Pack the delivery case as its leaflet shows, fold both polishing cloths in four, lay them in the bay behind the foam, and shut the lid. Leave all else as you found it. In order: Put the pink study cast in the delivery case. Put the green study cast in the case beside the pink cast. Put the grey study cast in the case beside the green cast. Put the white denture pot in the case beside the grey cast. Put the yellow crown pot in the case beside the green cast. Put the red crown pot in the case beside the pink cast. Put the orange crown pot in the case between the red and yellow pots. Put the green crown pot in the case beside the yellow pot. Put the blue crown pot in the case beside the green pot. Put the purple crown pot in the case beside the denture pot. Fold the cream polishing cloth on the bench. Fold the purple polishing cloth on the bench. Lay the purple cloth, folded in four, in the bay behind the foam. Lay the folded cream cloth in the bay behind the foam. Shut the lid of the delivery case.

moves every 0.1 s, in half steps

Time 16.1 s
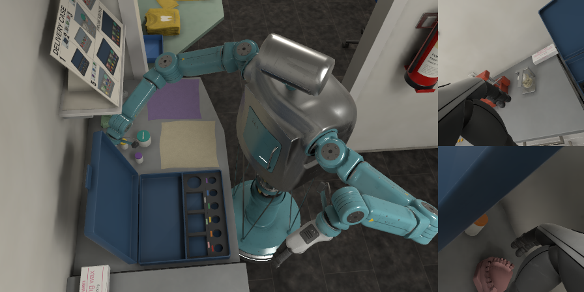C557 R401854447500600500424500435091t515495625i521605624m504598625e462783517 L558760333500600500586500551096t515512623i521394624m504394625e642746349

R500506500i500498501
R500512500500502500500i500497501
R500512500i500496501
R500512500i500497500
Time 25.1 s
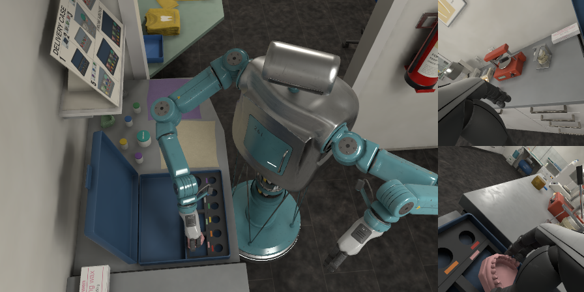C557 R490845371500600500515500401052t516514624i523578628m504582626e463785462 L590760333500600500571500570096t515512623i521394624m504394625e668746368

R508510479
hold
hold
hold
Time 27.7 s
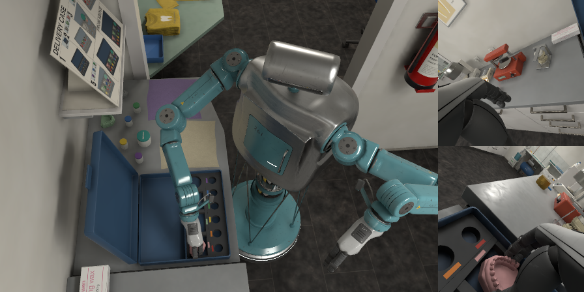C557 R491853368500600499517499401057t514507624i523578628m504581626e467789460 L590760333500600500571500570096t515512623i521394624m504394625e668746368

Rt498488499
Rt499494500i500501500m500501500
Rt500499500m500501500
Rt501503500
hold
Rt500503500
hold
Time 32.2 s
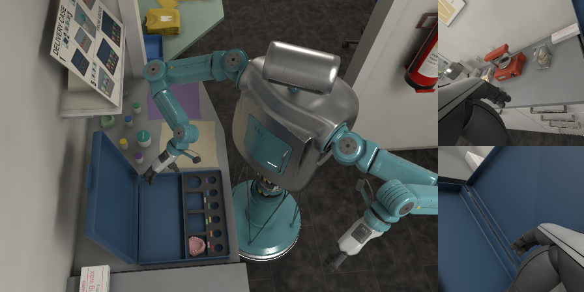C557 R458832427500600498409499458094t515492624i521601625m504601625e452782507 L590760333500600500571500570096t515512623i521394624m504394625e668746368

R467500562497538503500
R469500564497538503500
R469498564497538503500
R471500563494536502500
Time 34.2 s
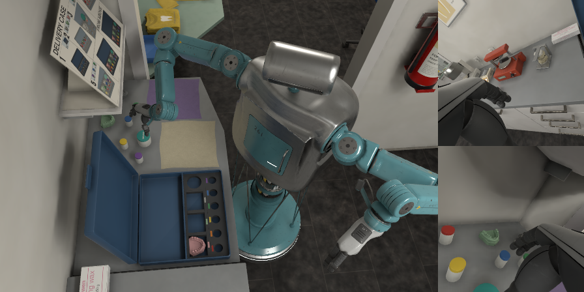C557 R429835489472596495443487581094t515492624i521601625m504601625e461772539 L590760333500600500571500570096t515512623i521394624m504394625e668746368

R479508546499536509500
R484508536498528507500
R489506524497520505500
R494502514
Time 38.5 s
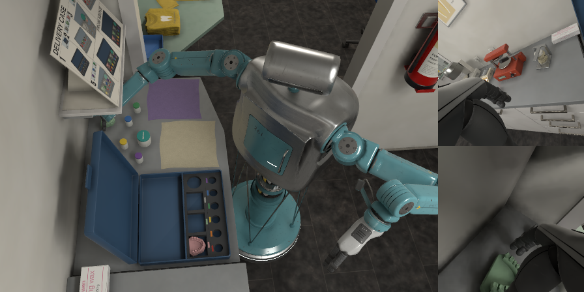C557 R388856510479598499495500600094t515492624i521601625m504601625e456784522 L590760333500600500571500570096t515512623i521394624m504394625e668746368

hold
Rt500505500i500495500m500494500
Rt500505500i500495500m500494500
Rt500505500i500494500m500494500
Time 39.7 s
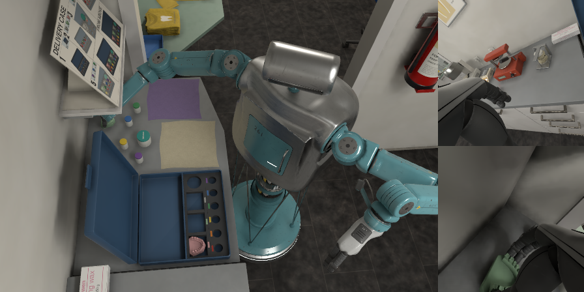C557 R388856510479598499495500600056t515510624i521582625m504581625e456784522 L590760333500600500571500570096t515512623i521394624m504394625e668746368

Rt500499500m500495500
Rt500499500m500496500
Rt500504500i500497500m499500500
Rt501513499i500493499m500499499
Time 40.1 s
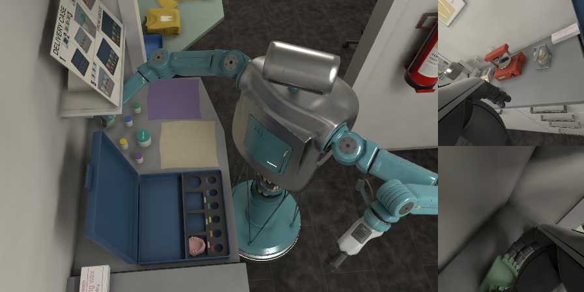C557 R388856510479598499495500600055t515509624i521582625m504577625e456784522 L590760333500600500571500570096t515512623i521394624m504394625e668746368

Rt501520498i500489499m500497499
Rt501520498i500488499m501495499
R502490499t502526496i499483498m500492499
R506472498503500503500t502530494i499480497m500490498
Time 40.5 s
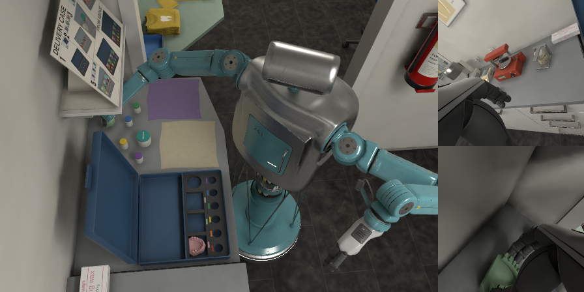C557 R388855509478598499495500600051t515513624i521581625m504578625e456783522 L589760333500600500571500570096t515512623i521394624m504394625e668746368

R513456496510500512500t503532493i499477496m500487497
R528446496517496520500t503533492
R543448491517494522500
R561456488514494519500
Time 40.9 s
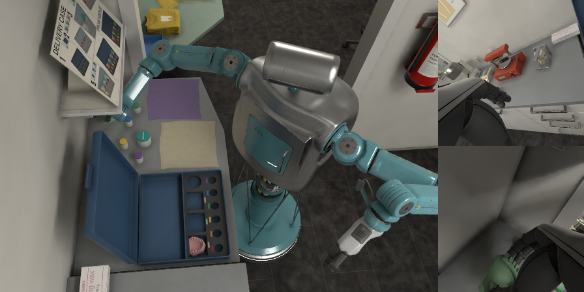C557 R394844508465593508492488599051t515513624i521580625m504577625e457779529 L590760333500600500571500570096t515512623i521394624m504394625e668746368

R572466482510496512500
R577476479505496503500
R580484474499498496500
R579490472498500492500
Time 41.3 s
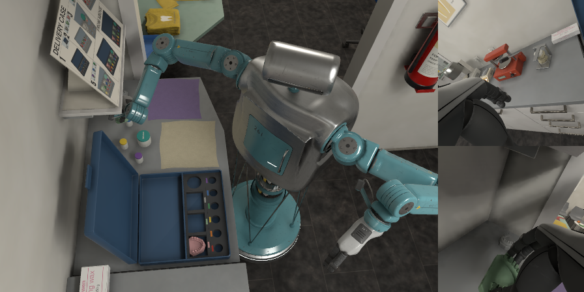C557 R411839503463592509490486599050t515513624i521580625m504577625e459776534 L590760333500600500571500570096t515512623i521394624m504394625e668746368

R578492468498500492500
R576492462496500493500e495498491
R574492454495502491500e485486479
R568492448495502491500e478480461
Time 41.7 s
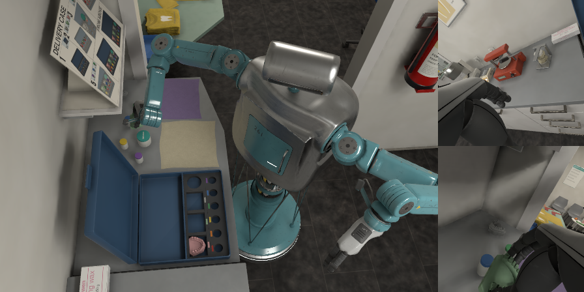C557 R427838495467594507490489599050t515513624i521580625m504577625e458775533 L590760333500600500571500570096t515512623i521394624m504394625e668746368

R562494442493500492500e475478453
R557496434493500490500e475480445
R554496431493500490500e477488438
R551494428493502492500e479492431
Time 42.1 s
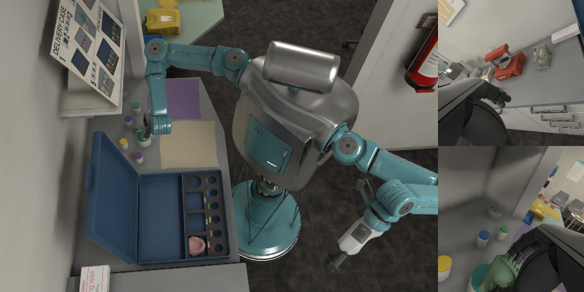C557 R439837481472596502489495599050t515513624i520580625m504577625e453771522 L590760333500600500571500570096t515512623i521394624m504394625e668746368

R549496427493502492500e483498430
R546496425494500494500e485498431
R544498426496500493500t502532492e488494426
R544498426496500495500e491482415
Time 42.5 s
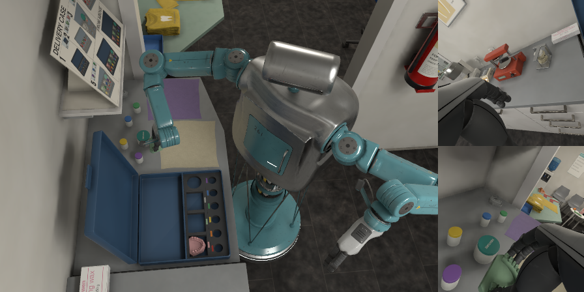C557 R447836467476597499490499599050t515513624i520580625m504577625e450770507 L590760333500600500571500570096t515512623i521394624m504394625e668746368

R544498426497500497500e496478411
R546498425e501476408
R546500425499502498500e508474403
R546502425e515476405
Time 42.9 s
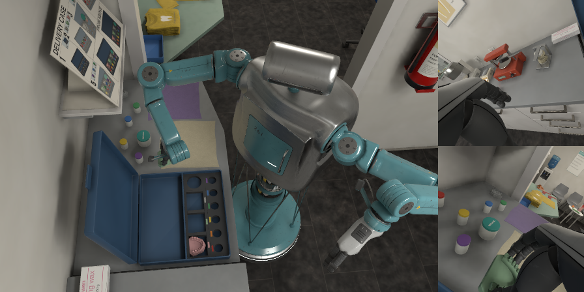C557 R458836449477597498490500600050t515513624i520580625m504577625e450765487 L590760333500600500571500570096t515512623i521394624m504394625e668747368

R544502426499502498500e523474405
R544504426499504498500e529472410
R542504425499504498500e537474409
R541506423e541486416
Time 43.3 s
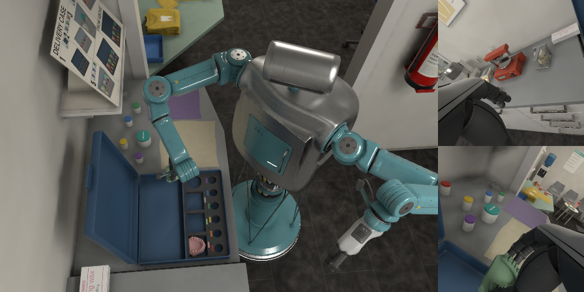C557 R467837433478598499493500600050t515513624i520580625m504577625e456760467 L590760333500600500571500570096t515512623i521394624m504394625e668746368

R541506423499502498500e542504426
R542506425499504498500
R540508425
R540510425498502501500
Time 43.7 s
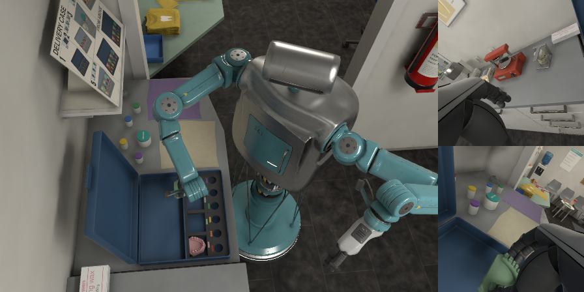C557 R475839419479598500495499600050t515513624i520580625m504577625e465763452 L589760333500600500571500570096t515512623i521394624m504394625e668746368

R542510425
R541512423e564532443
R539516423e570548449
R537524424e582558452
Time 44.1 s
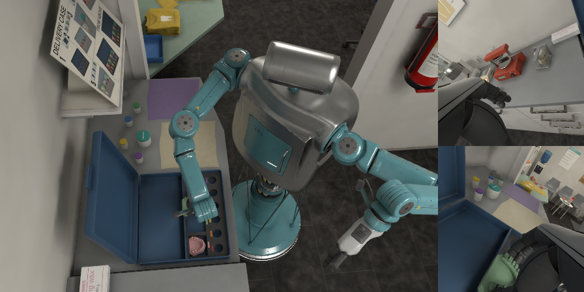C557 R484842400479598499496500600050t515514624i520580625m504577625e479770439 L589760333500600500571500570096t515512623i521394624m504394625e668746368

R534526433e586552459
R525522451498500501500e574538469
R514514471e549522483
R505508488
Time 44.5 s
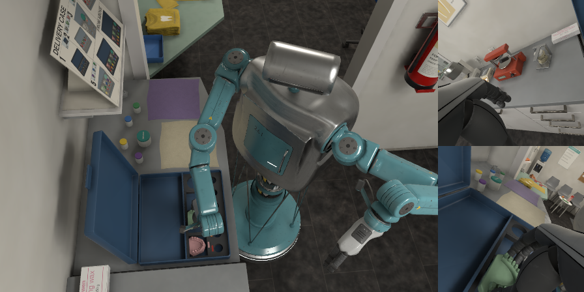C557 R489846391479598499496500600050t515514624i520580625m504577625e495779432 L590760333500600500571500570096t515512623i521394624m504394625e668746368

hold
hold
hold
R502500499
R502504499
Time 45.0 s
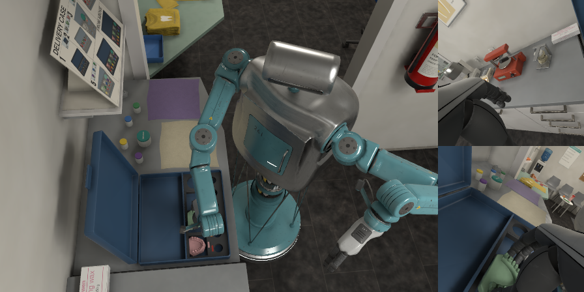C557 R489847391479598499496500600050t515514624i520580625m504577625e495779432 L590760333500600500571500570096t515512623i521394624m504394625e668746368

R503508497t501532493
R501512498
R502512499
R500510500
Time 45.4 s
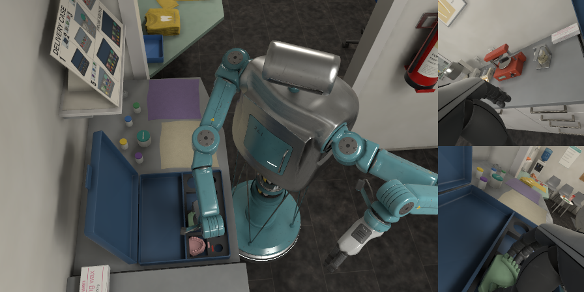C557 R489849391479598499496500600050t514513624i521580625m504577625e498780431 L590760333500600500571500570096t515512623i521394624m504394625e668746368

R500510500
R502512499
R502512499
R502512499
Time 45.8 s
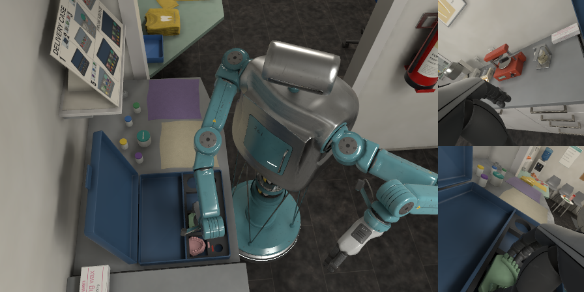C557 R489851391479598499496500600050t513513624i521580625m504577625e500782431 L590760333500600500571500570096t515512623i521394624m504394625e668746368

R499510498
R499510498
R500510500t504532493
R500512500
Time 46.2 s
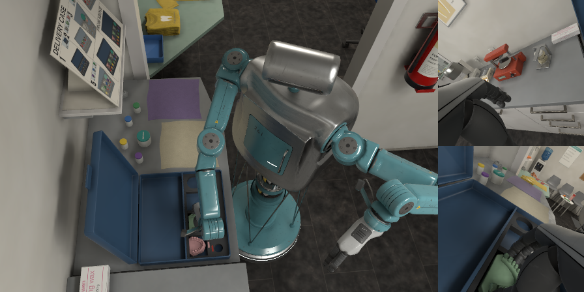C557 R489854390479598499496500600050t513513624i521580625m504577625e502783431 L590760333500600500571500570096t515512623i521394624m504394625e668746368

R500508500
R500500500
hold
hold
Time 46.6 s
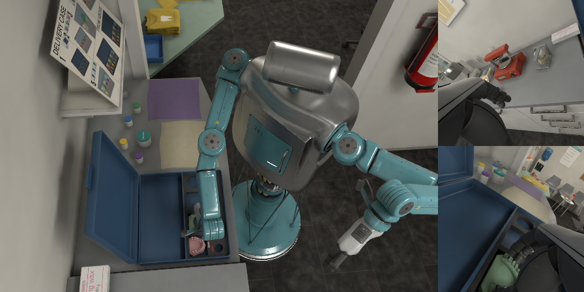C557 R489854390479598499496500600050t514513624i521580625m504577625e502784431 L590760333500600500571500570096t515512623i521394624m504394625e668746368

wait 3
Rt503531493i500479496m500490497
Rt501515498i500490499m500495499
R500498500t500499500i499500500m500500501
Ri500501500m500501500
Rt500499500i500502500m500502500
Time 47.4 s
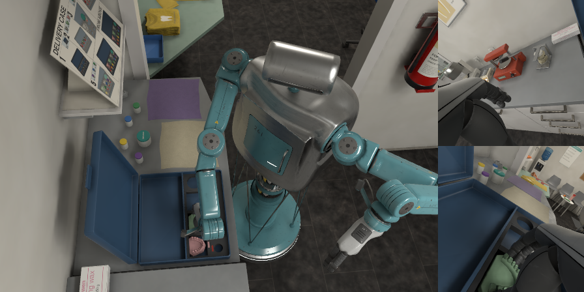C557 R489854391479598499496500600054t514511624i521582625m504578625e502783431 L590760333500600500571500570096t515512623i521394624m504394625e668746368

Rt500499500i500502500m500502499
Rt500498500i500503500m500503500
Rt501494500i500507500m500507500
R500496500t501496500i500505500
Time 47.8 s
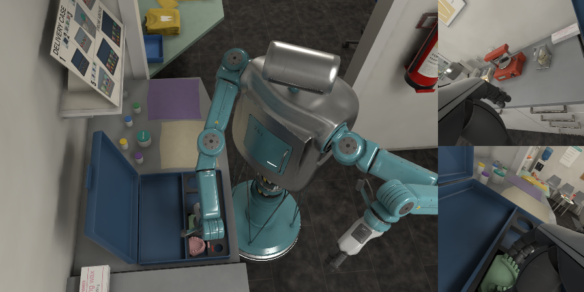C557 R489854390479598499496500600063t514507624i521587626m504583625e502783431 L590760333500600500571500570096t515512623i521394624m504394625e668746368

R500484500t501498500i500501500
R499468502500498500500
R496454507500496500500t500501500
R491446517501494498500
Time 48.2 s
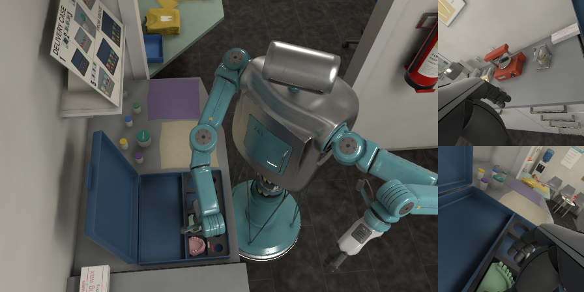C557 R489848391479598498494501600065t515506624i521587626m504586625e495780432 L590760333500600500571500570096t515512623i521394624m504394625e668746368

R483452532503488495500e426478531
R475462543503484495500
R479476540501486496500
R485486527501490496500
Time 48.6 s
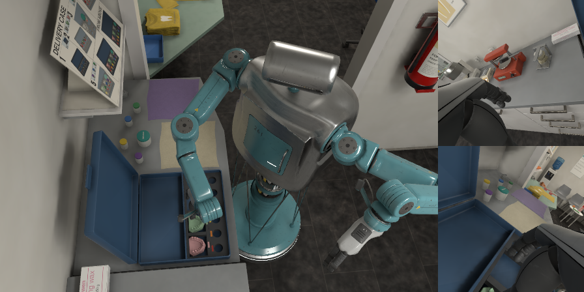C557 R485839399482598497484501599064t515507624i521587626m504586625e480775439 L589759333500600500571500570096t515512623i521394624m504394625e668746368

R494496514
hold
R500500500
hold
R497500503500498500500t500497500i500503500m500504500
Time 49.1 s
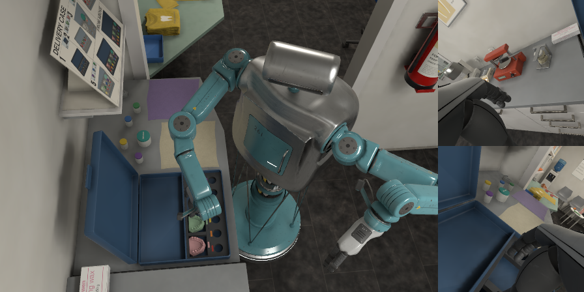C557 R484839400483598497483500598064t515507624i521587626m504586625e478775441 L590760333500600500571500570096t515512623i521394624m504394625e668746368

R486498517500496500500t500491500i500509500m500510500e481486512
R471494534499492498500t500486500i500514500m501515500e460470527
R456492553501488498500e447452539
R445492567503486495500e442442549
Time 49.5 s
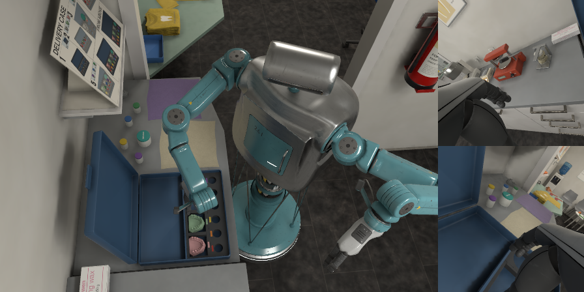C557 R479838407484599496477500597091t515494625i521600626m504600625e471769446 L590760333500600500571500570096t515512623i521394624m504394625e668746368

R443492574503486495500m500502500e442446557
R444492576503486495500e448450562
R444492576503486497500e455458564
R445492573503486497500
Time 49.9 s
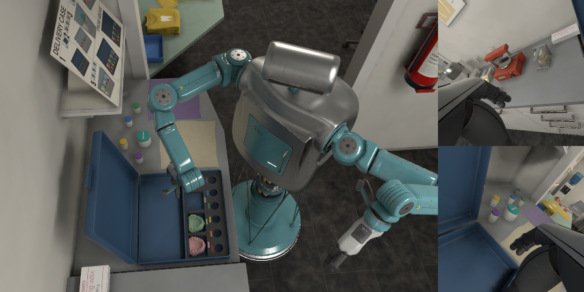C557 R467836423487599496467500594094t515493624i521601626m504602625e460758459 L589759333500600500571500570096t515512623i521394624m504394625e668746368

R447496575505484496500
R448496576505484496500
R449496578504486499500
R451496580504486499500
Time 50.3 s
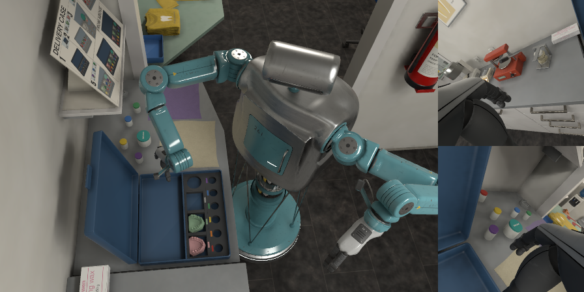C557 R456835439490599497456498590094t515493624i521601626m504602625e452754476 L589760333500600500571500570096t515512623i521394624m504394625e668746368

R453498579504484499500
R455498580504484501500
R457498580504486501500
R458500582506486500500
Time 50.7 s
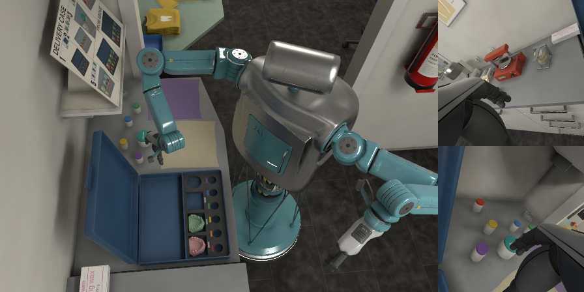C557 R447835457491600498446497584094t515493624i521601626m504602625e449752495 L590760333500600500571500570096t515512623i521394624m504394625e668746368

R460502583506484500500
R463502584507484502500e506516603
R465502584507486502500e514526607
R465504586507486502500e523530604
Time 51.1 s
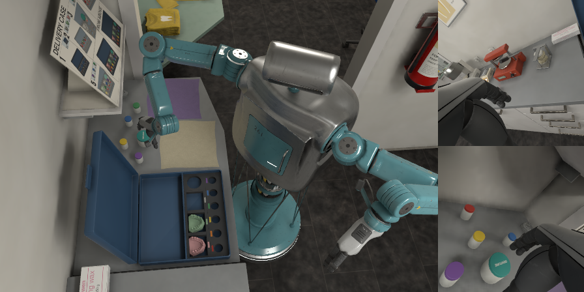C557 R439835475491600502437493577094t515493624i521601626m504602625e450755516 L590760333500600500571500570096t515512623i521394624m504394625e668746368

R467506583507486502500e532532605
R469506585509484501500e542536602
R467504585509484501500e549526598
R465504586507486502500e556520589
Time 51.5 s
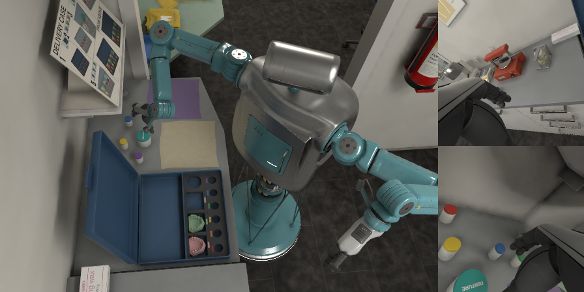C557 R432836493490599506428488569094t515493624i521601626m504602625e459761538 L590760333500600500571500570096t515512623i521394624m504394625e668746368

R465504586507486502500
R465506586507486502500
R463506584507484502500
R462508583506484505500
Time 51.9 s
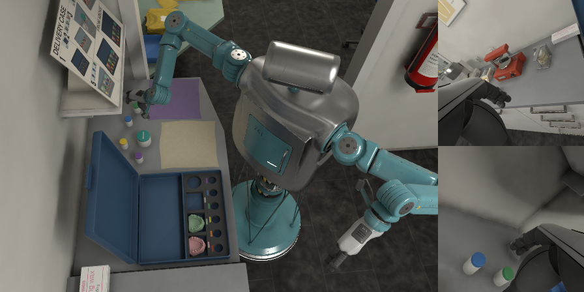C557 R425837509488599509423485562094t515493624i521601626m504602625e472764554 L590760333500600500571500570096t515512623i521394624m504394625e668746368

R460508583504484505500
R460510583504486505500
R460510583502486506500
R463510578502486508500
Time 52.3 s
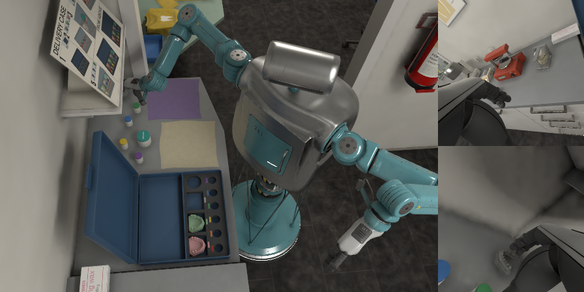C557 R416839529484598511416480551094t515493624i521601626m504602625e484763563 L590760333500600500571500570096t515512623i521394624m504394625e668746368

R472508561502488506500
R481506541501492504500
R489504520499496502500
hold
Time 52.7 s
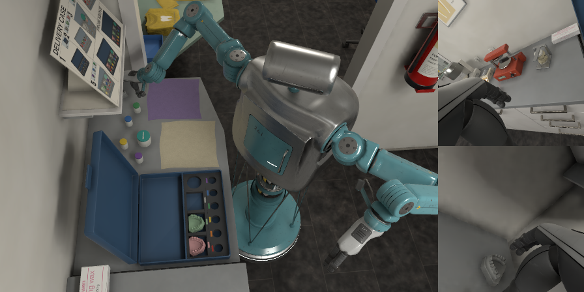C557 R411841539480597510413478545094t515493624i521601626m504602625e488762566 L590760333500600500571500570096t515512623i521394624m504394625e668746368

hold
R500500500
R492502507
R481506514500502500500
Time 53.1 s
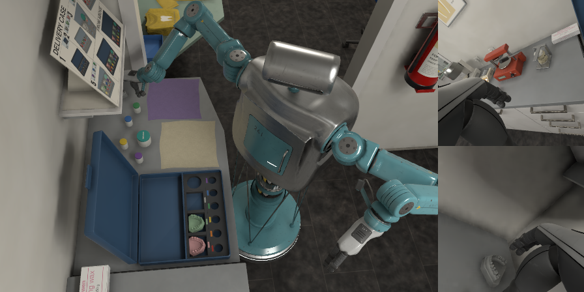C557 R411841539480597510414478545094t515493624i521601626m504602625e488762566 L590760333500600500571500570096t515512623i521394624m504394625e668746368

R471512521499504498500
R464516528499506496500
R463520528498506494500
R464524528496504493500
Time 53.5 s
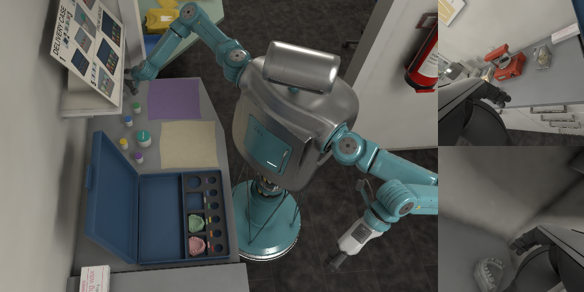C557 R405844544482598510415480548094t515493624i521601626m504602625e484762563 L590760333500600500571500570096t515512623i521394624m504394625e668746368

R468532524495502491500
R473538521494502487500
R477538515491502484500
R484534509491500484500
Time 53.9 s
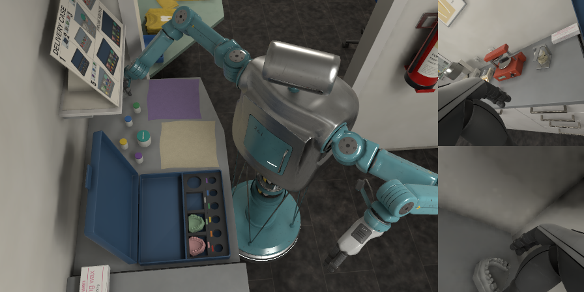C557 R398852549492600505414491550094t515493624i521601626m504602625e477762558 L589760333500600500571500570096t515512623i521394624m504394625e668746368

R491526505492500486500
R496518501495500491500
R500508500496500495500
hold
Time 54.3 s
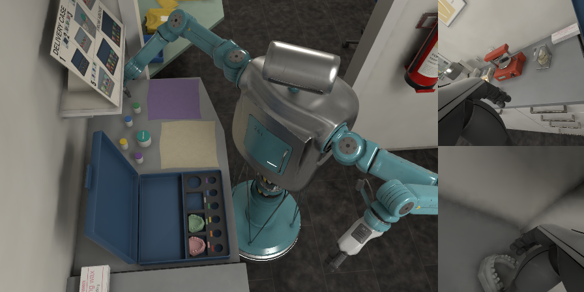C557 R397856549500600500414500550094t515493624i521601626m504602625e473763555 L590760333500600500571500570096t515512623i521394624m504394625e668746368

hold
hold
Rt500504500i500495500m500495500
hold
Rt500504500m500495500
